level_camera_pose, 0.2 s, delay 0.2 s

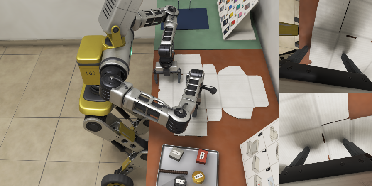R 181 1202 989, 0 100 0, -8 0 -100, 110. L 63 1201 1173, 5 100 -1, 100 -5 -7, 110. Base. Camera 1221, -6 74 67, 100 7 0
R545800497500600500492500400110 L516800543505600499600495493110 B500500500

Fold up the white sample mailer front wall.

R545802497500600500492500400110 L516801543
